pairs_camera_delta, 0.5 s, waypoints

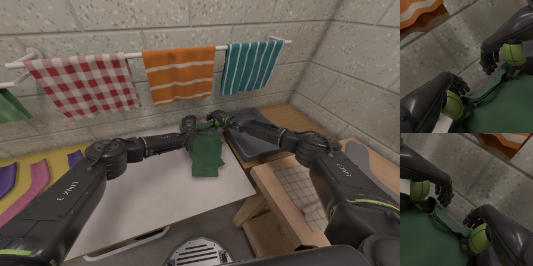R 65 -62 810, -34 32 88, -46 -88 14, 31, tips 16 25 123, 21 71 125, 4 71 125, -13 71 122, -27 73 109. L -35 -43 791, 4 19 98, 4 98 -19, 30, tips 15 -25 123, 21 -71 125, 4 -70 125, -13 -70 122, -28 -72 109. Base. Head -8 45. Camera 588, 0 -71 -71

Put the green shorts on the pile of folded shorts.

R: position x=-2 y=+1 z=+4 rotation rx=-0.7 ry=+0.8 rz=-0.4 grip=+24 thumb thumb_x=-3 thumb_y=-21 thumb_z=+1 index index_x=+0 index_y=+4 index_z=+0 middle middle_x=+0 middle_y=+4 middle_z=+0 ring ring_x=+0 ring_y=+4 ring_z=+0 little little_x=+0 little_y=+4 little_z=+0 | L: position x=+1 y=-1 z=+4 rotation rx=-1.1 ry=-0.4 rz=-0.3 grip=+23 thumb thumb_x=+0 thumb_y=+19 thumb_z=+1 index index_x=+0 index_y=-4 index_z=+0 middle middle_x=+0 middle_y=-5 middle_z=+0 ring ring_x=+0 ring_y=-4 ring_z=+0 little little_x=+0 little_y=-4 little_z=+0 | base forward=+0 left=+0 turn_left=+0.0 | head pan=-0.2 tilt=+0.1
